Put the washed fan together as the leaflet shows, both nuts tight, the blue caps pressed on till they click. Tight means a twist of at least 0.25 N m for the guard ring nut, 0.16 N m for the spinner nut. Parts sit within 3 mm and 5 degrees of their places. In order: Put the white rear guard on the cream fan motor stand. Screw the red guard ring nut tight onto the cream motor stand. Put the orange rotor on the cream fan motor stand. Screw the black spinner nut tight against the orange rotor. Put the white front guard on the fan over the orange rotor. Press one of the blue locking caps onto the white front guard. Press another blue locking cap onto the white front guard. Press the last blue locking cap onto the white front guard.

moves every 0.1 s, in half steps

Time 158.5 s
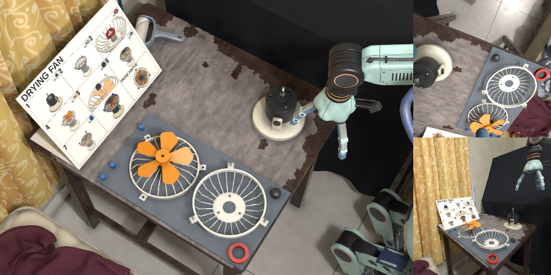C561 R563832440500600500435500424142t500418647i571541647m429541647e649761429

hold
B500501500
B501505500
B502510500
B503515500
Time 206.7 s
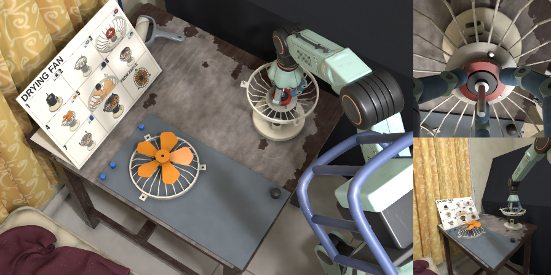C561 R543881495500600500558500418040t500473645i525515645m475515646e576778425

R500502500500496500500t500493501i503501500m498501500
R501502502500488500500t500487501i510505501m491505501
R499502502500454500500t500486502i511506502m489507501
R500504500499418498500t500490501
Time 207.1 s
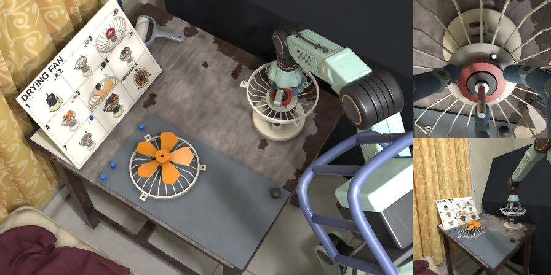C561 R543882496500600500570500429058t500462646i532519646m469518646e576779426

R501502498499402498500t500497500i504502500m496503500
R501500498500400500500i501500500m499501500
R499500498498398501500
R500500500498398501500
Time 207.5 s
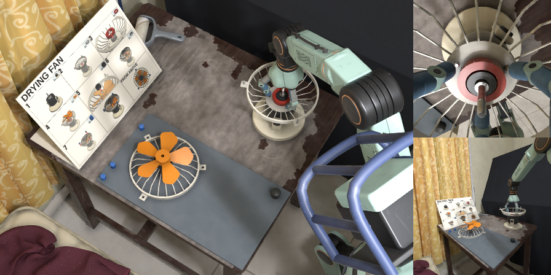C561 R543882495501600500600499497066t500459646i535520647m465521646e576779426

R500500500500400500500
R502500499500400500500
R500500500500400500500
R500500500500400500500
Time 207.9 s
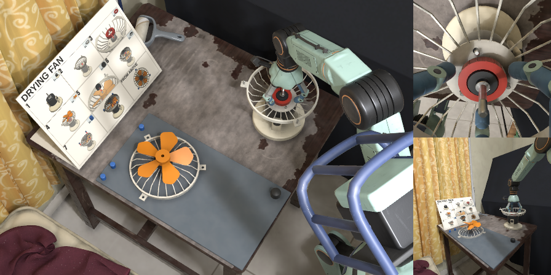C561 R543882495501600500574499567066t500459646i535520647m465521646e576779425

R500500500498398501500
R502500499498402501500
R500500500500424500500
R500500500500450500500
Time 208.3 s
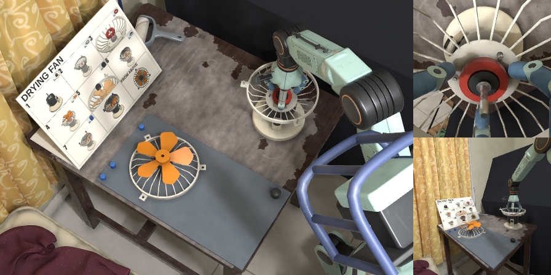C561 R543882495500600500513500599066t500459646i535520647m465521646e576778425

R500506500500474500500
R500512500
R500512500
R500508500t500504500i495498500m504497500
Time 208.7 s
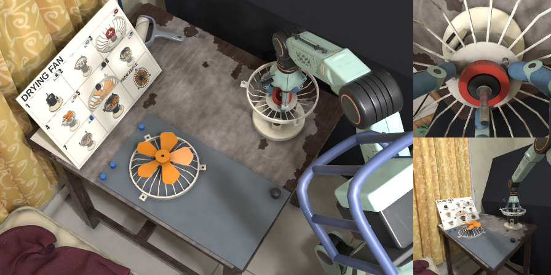C561 R543884495500600500502500600066t500459646i535520647m465521646e576779426

R500504500
Rt500504500i495497500
R500504500t500504500i495497500m504498500
Rt500504500m504498500
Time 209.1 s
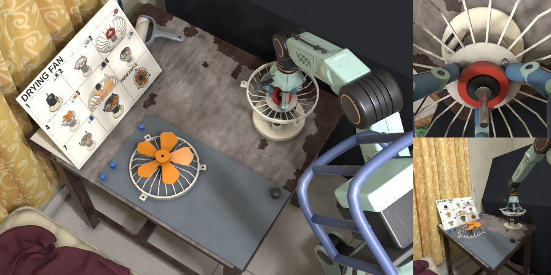C561 R543884495500600501502500600057t500464646i532518647m469518646e576779426

Rt500504500i495497500m504498500
Rt500501500i499500500m500501500
Rt500509498i487492496m512493496
Rt500519493i475485489m525486489
Rt500526488i466480481m533481481
Rt500525489m532482482
hold
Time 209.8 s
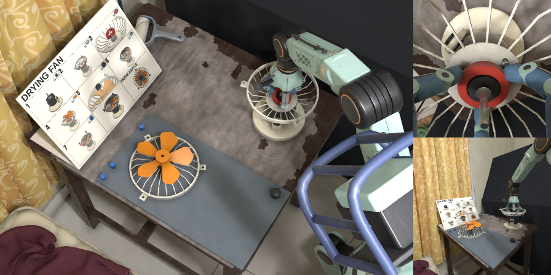C561 R543884495500600500502500600049t500469645i530517646m472515646e576779426

R500502500499504498500i467482483
R500502500499526498500
R500502500500550500500
R500504500500564500500
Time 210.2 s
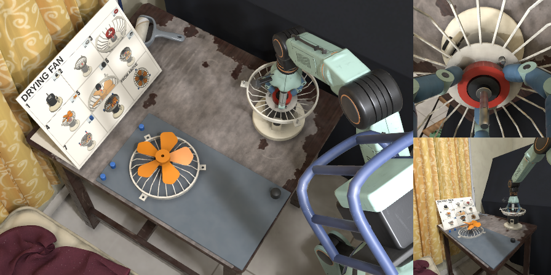C561 R543884495500600501521499598049t500469645i530516646m472516646e576779426

R500504500500566500500
R501502502498560499500
R501502502498556499500
R502504501500550500500
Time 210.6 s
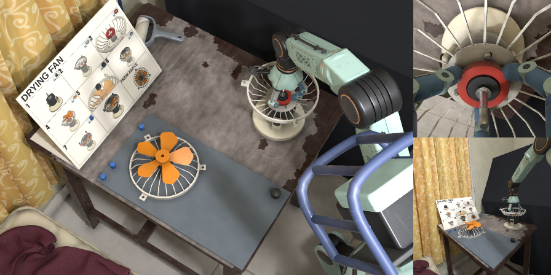C561 R543884495500600500562500579049t500468646i530515645m472516645e576779426

R502504499500544500500
R502502501500538500500i464487483m530482483
R501502502499534498500m529480484
R502504501499524498500
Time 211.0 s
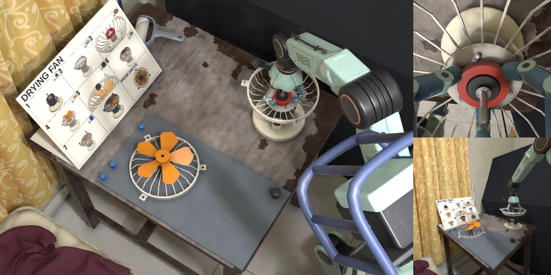C561 R543884495500600501582499558049t500468645i531515645m473517645e576779426

R502504501500516500500
R502502501500512500500
R502502501498510501500
R502504501500510500500i464487483
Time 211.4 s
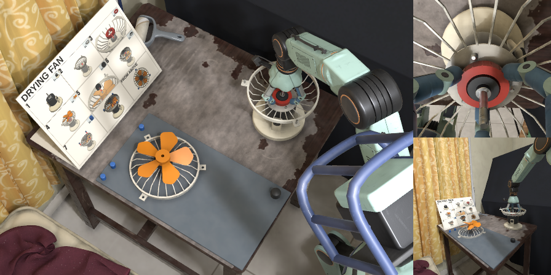C561 R543884495500600500587500550049t500468646i530515645m473516645e576779426

R502504501500510500500
R502502501500516500500
R502504501500522500500
R502504501500520500500i464488483m529479483
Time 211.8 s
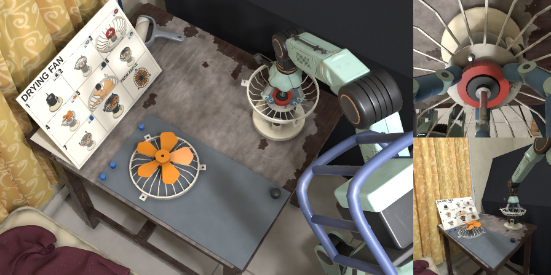C561 R543884495500600501591499540049t500468646i530516646m473517645e576779426

R502502501498516501500
R504502501498512501500
R502504499500510500500t500524490i469482484m530484484
R502502499500510500500
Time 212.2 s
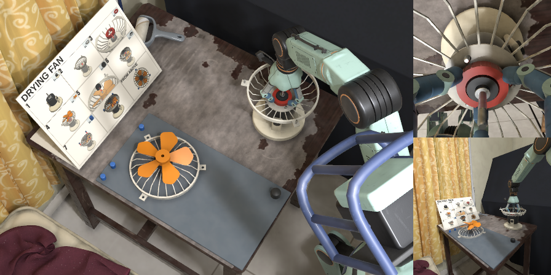C561 R543884495500600500595500532046t500469645i528516645m473514645e576779426

R502502499500510500500
R502504499500516500500
R502504499500522500500
R502504501500526500500i466484482m529481483
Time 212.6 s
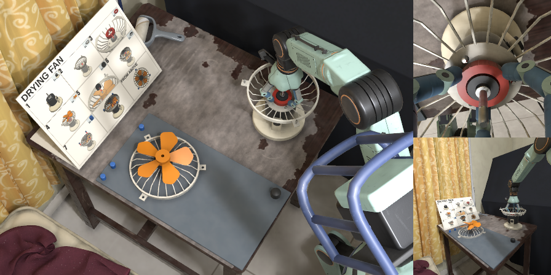C561 R543884495500600501598500521048t500468646i531514646m475517645e576779426

R502504501499528498500
R502504501498518499500i464487482m528479483
hold
R500500500500500500500t500526489i462489482m526477483
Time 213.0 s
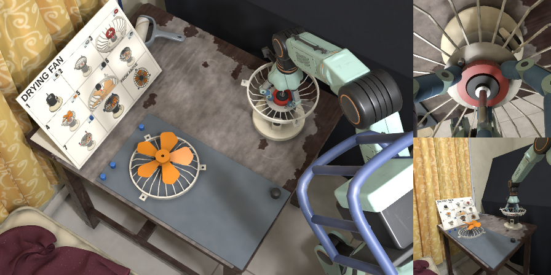C561 R543884495500600500600500509048t500468646i532512646m476518645e576779426

hold
hold
Ri462490482m526476483
hold
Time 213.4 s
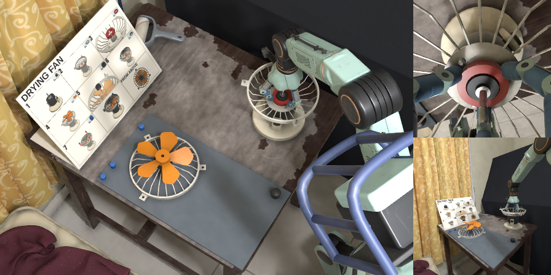C561 R543884495500600500599500510048t500468646i531513646m475517645e576779426

Rt500525490i463489483m527477484
Rt500512496i482494494m513489494
Rt500499500i500499500m501500500
Rt500498500i502501500m498501500
Rt500496500i503502500m497502500
Rt500494500i504505500m492503500
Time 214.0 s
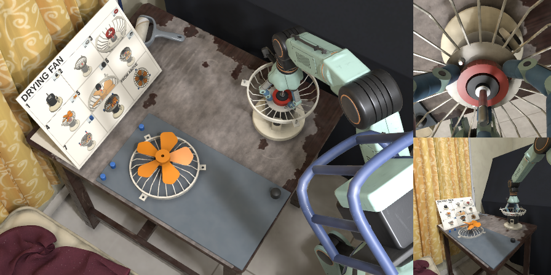C561 R543884495501600500600499510055t500464646i534514646m472519646e576779426

Rt500493500i504507500m492502500
Rt500496501i503507501m494501501
Ri502507501
Rm498500501
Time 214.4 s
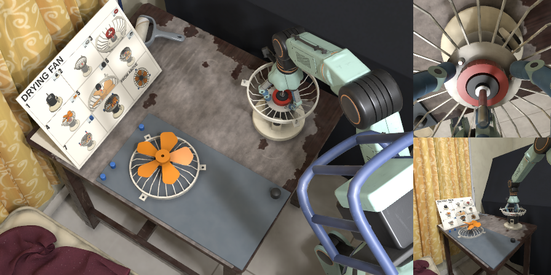C561 R543884495500600500600499509066t500460647i537522647m466521646e576779426

Rt500499500
Ri500502500
Ri500501500m498500500
hold
R500482500t500498500
R498454501t500497500i501500500m497501500
R488424495500498500500t500493500i505501500m494504500
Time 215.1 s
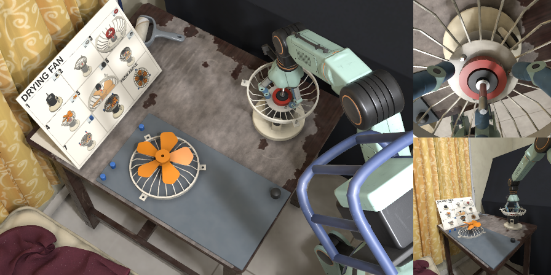C561 R543879495500600500600500509069t500458647i537523647m464521646e577778424

R475410486500492500500
R450420477500482500500
R424450465498472501500
R408478459498464501500
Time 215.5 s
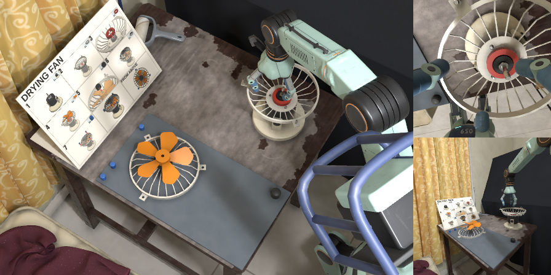C561 R532863490500600500597500523080t500452647i541524647m459524646e576775419

R403494457500458500500
R402498453500452500500
R399498449498448501500
R399504451498444501500
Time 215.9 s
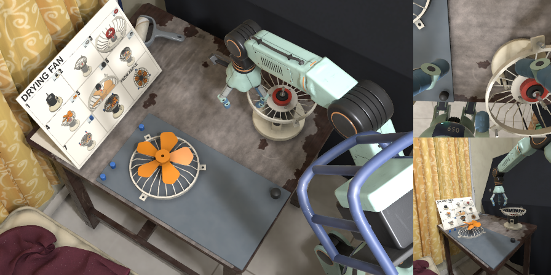C561 R511862479501600500583499555080t500452647i541524647m459524646e568778418

R400508453498444501500
R400510453499444502500
R402512455499446502500
R405514456499448502500
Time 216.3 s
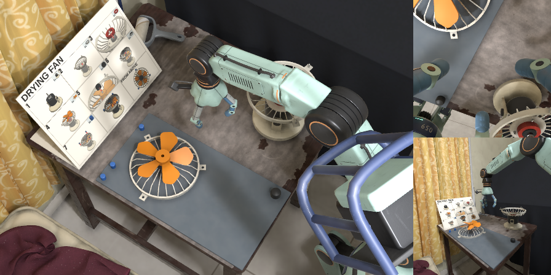C561 R488864469501600500552500585080t500452647i541524647m459524646e557785418

R402516455501450502500
R400522453501454502500
R402530453498458501500
R416548461498468501500
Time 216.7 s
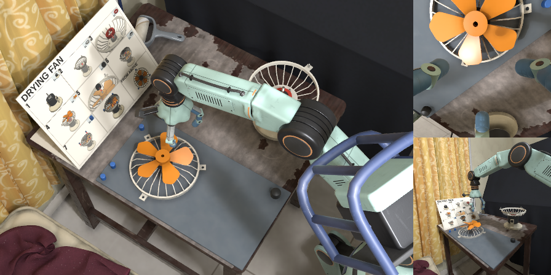C561 R467869458501600500519500598080t500452647i541524647m459524646e542797417

R439568473501478502500
R467570486501488502500
R488558495
R500536500
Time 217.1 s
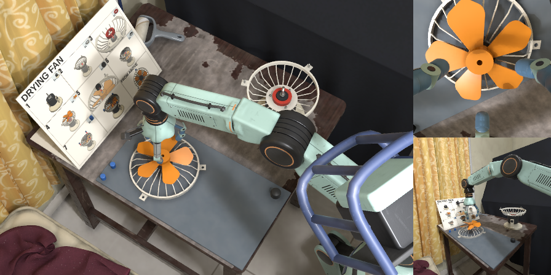C561 R458883454501600500508500600080t500452647i541524647m459524646e535807417

hold
hold
R500500500
hold
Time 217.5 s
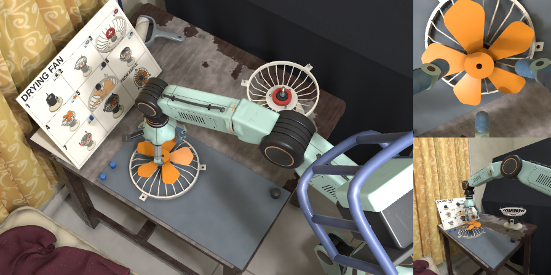C561 R458884454500600500509500600080t500452647i541524647m459524646e535806417

R501514502
R502534506
R502542506
R499538504
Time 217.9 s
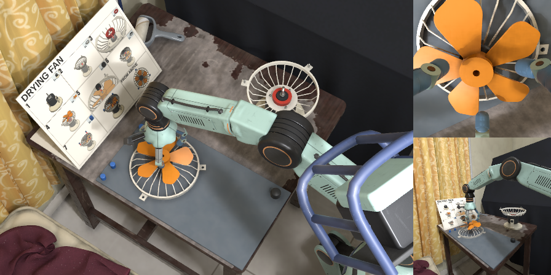C561 R458891455500600500509500600080t500452647i541524647m459524646e534808418

R501530502
R500520500
R500510500
R499506502
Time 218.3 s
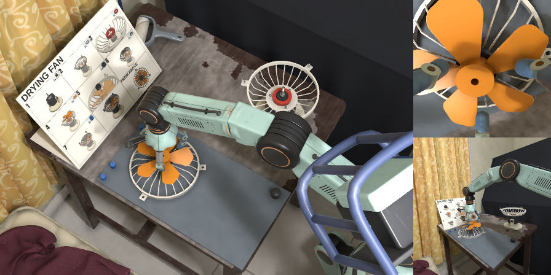C561 R458895455500600500509500600080t500452647i541524647m459524646e534810419

R501504502
R500502500
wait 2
Rt500501500i499499500m501499500
Rt500505500i496497500m504497500
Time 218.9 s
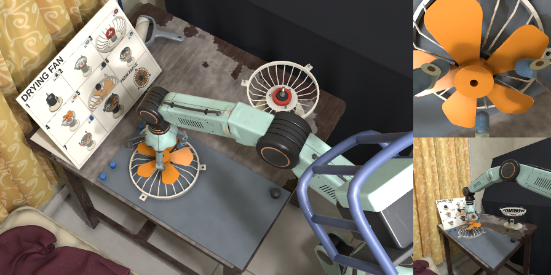C561 R458896456500600500509500600079t500453647i541524647m459524646e534810419

hold
Rt500505500i496497500m504497500
Rt500505500i496498500m504498500
Rt500505500i495498500m504498500
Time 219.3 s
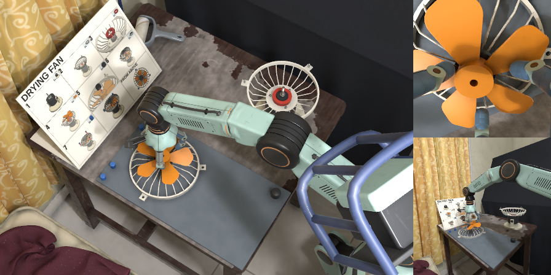C561 R458896456500600500509500600067t500459647i536521647m464521647e534810419

Rt500505500i495498500m504498500
Rt500505500i496497500m504497500
Rt500505500i496497500m504497500
Rt500499500i496497500m504497500
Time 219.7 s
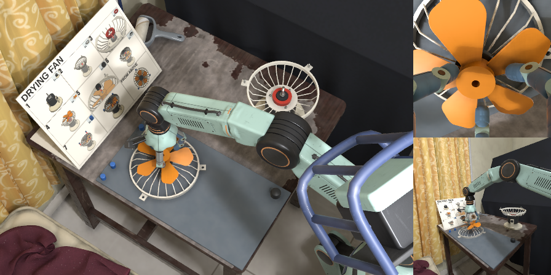C561 R458896456500600500509500600057t500464647i531518647m468519647e534810419

Ri495497500m504497500
Rt500499500i495497500m504497500
Ri496497500m504498500
Ri496497500m504498500
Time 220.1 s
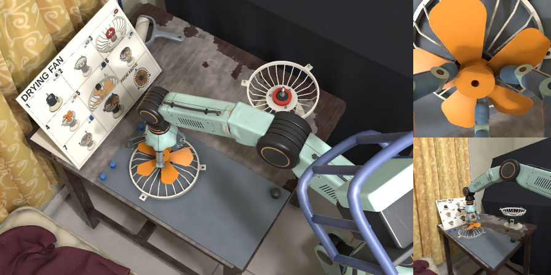C561 R458896456500600500509500600051t500462647i526515647m473516647e534810419

Ri496497500m504498500
Ri496497500m504497500
Ri496497500m504497500
Ri496497500m504497500
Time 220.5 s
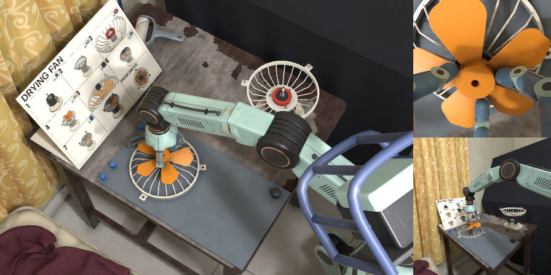C561 R458896456500600500509500600044t500462647i521512647m477513647e534810419

Ri495497500m504497500
Ri495497500m504497500
Ri498499500m505497500
Ri501500500m505498500
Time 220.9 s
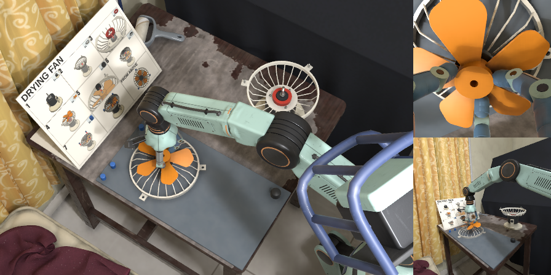C561 R458896456500600500509500600038t500462647i518511647m482510647e534810419

Rm505498500
Ri499499500m501500500
Rt500506499i492495497m506496497
Rt500512497i486492493m511493493
Rt500516495i482490490m516490490
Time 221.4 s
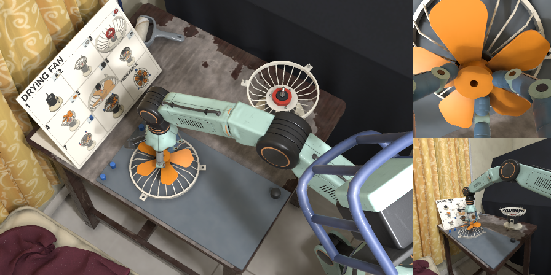C561 R458896456500600500509500600034t500463647i517510646m485509646e534810419

Ri484490491
Rt500514496m515491492
R500488500
R502462501
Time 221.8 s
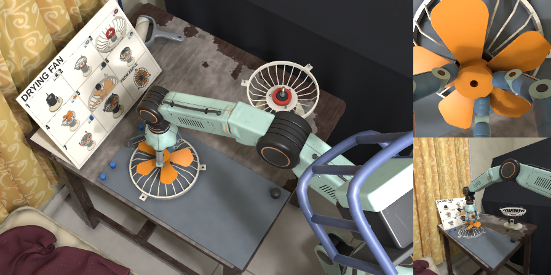C561 R458894456500600500509500600033t500463646i516510646m485509646e534810419

R510438506
R524424512
R543422521
R562434530500500500500
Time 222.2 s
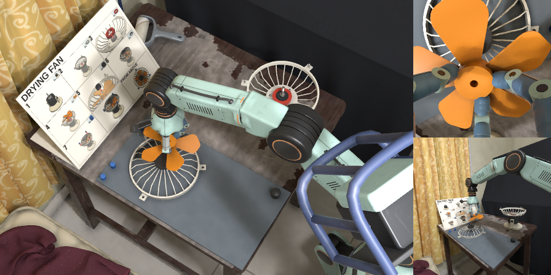C561 R465878459500600500509500600033t500463646i516510646m485509646e539801418

R572448534500498500500
R576452535
R578456534
R578462534
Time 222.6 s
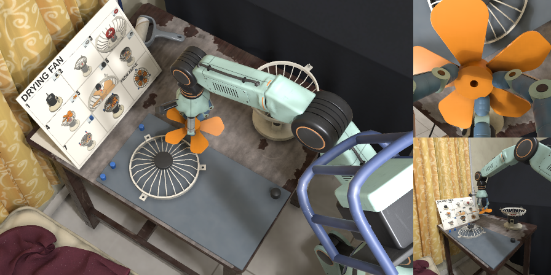C561 R482868467499600500508500600033t500463646i516510646m485509646e552789418

R579470538499498498500
R582476541
R585480545i485489492
R585488543
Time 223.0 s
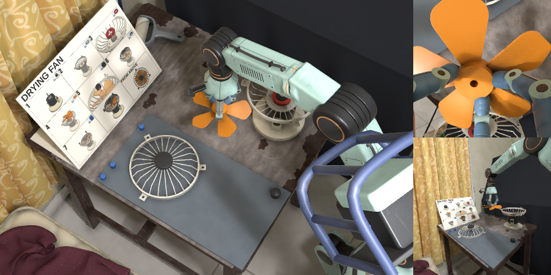C561 R501863476499600500507500600033t500463647i516510646m485509646e562782419

R587494542500498500500
R587498544
R590502546
R587506544
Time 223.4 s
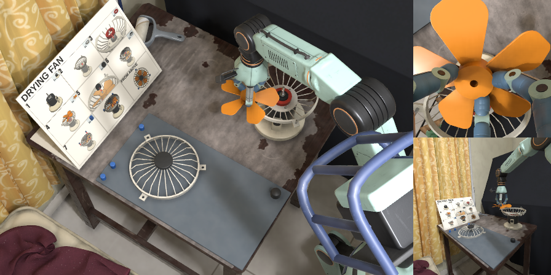C561 R520863486499600500506500600033t500463647i516510646m485509646e571777419

R585504543501498498500
R579502538
R569502533
R555504524
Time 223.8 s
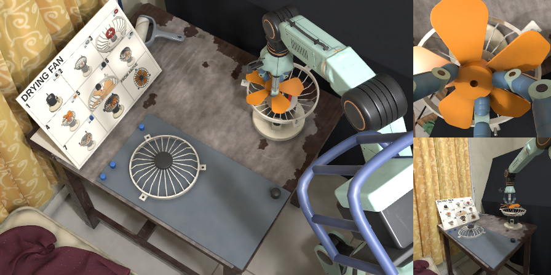C561 R537864494499600500505500600033t500463647i516510646m485509646e576776421

R538502518
R527500513i486488492m514491492
R520500511
R514500506
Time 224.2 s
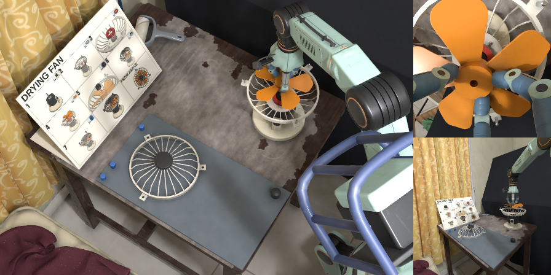C561 R542864497500600500505500600033t500463647i517510646m485509646e578776422

R511500503
R507500502
hold
hold
R500500500
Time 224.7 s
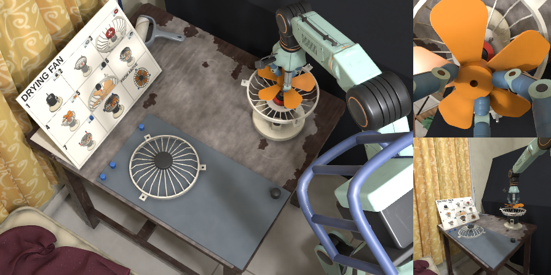C561 R544864498500600500505500600033t500463647i517510646m485509646e579776422

R501500502498500501500
R501502502
R501506502499500502500
R500510500
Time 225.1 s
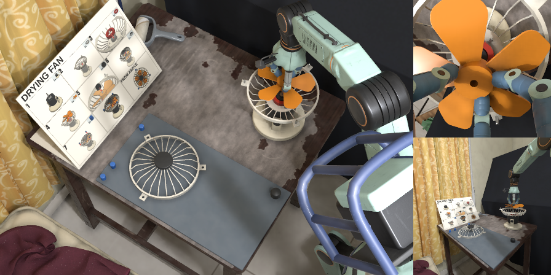C561 R544865498499600499505501600033t500463647i517510646m485509646e579776423

R500510500
R500510500
R502508499
R502506499
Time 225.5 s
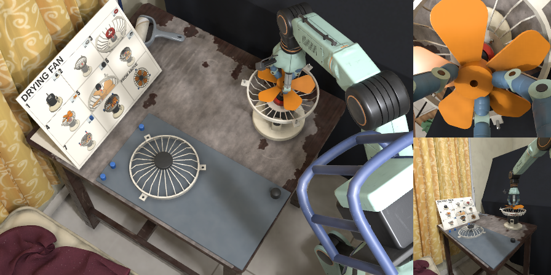C561 R544867498499600499505501600033t500463647i517510646m485509646e578776423

R501502502
hold
R499500502
R498500501
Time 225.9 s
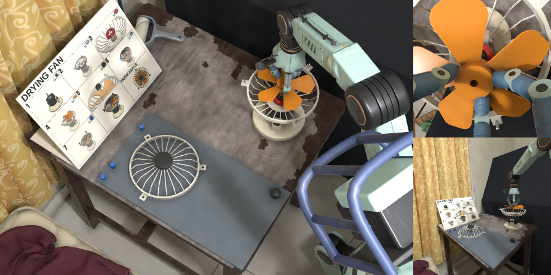C561 R544867498499600499505501600033t500463647i517510646m485508646e578777424

hold
R499500498
R499502498t500515496m513491493
R501502498
R502502499
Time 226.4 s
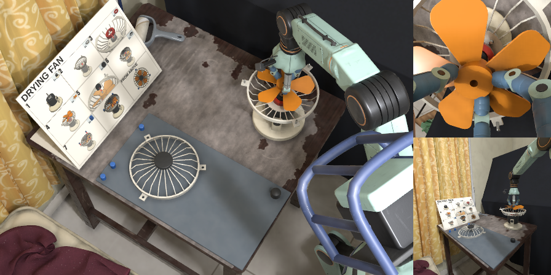C561 R544867498499600499505501600033t500463647i517510646m485508646e578776423

R500504500
R498506501
R498510501
R500510500
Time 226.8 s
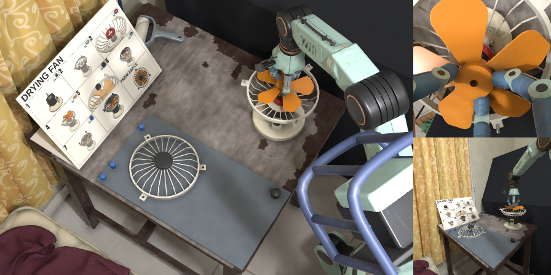C561 R543869498499600499505501600033t500463647i517510646m485508646e578777424

R500510500
R500512500
R500512500
R500510500
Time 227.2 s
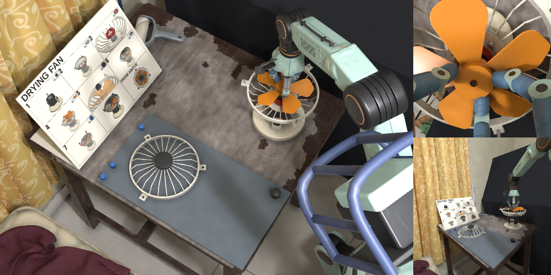C561 R544871498499600499505501600033t500463647i517510646m485508646e578777425

R500510500
R500512500
R500512500
R500512500
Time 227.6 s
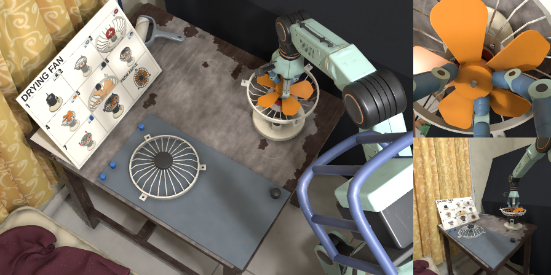C561 R544874498499600499505501600033t500463647i517510646m485508646e577778425

R501512502
R500510500
R500506500
hold
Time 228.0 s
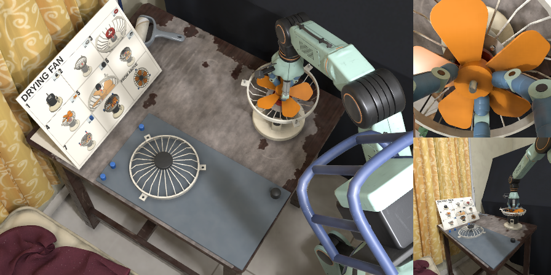C561 R544876498499600499505501600033t500463647i517510646m485508646e577779426

hold
R500502500t500510497i491492495m508494496
Rt500502499i498498499m502499499
Rt500498500i501501500m499501500
Rt500497500i503502500m497502500
Rt500494500i508504500m492504500
Rt500484500i523513500m476514500
